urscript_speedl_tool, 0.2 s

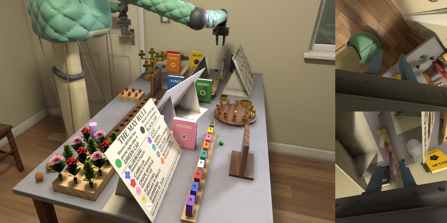R 392 455 1932, 9 97 22, -92 0 39, 36. L -366 458 2283, 0 100 0, 96 0 28, 36. Base. Camera 750, 0 47 88, 100 0 0

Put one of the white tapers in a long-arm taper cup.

speedl(in_tool([0.021, -0.116, 0.190, -0.09, -0.06, -0.23]), a=5) # right
rq_move(171) # right
speedl(in_tool([0.000, 0.000, 0.000, 0.00, 0.00, 0.00]), a=5) # left
rq_move(172) # left
set_base([0.000, 0.000, 0.00])
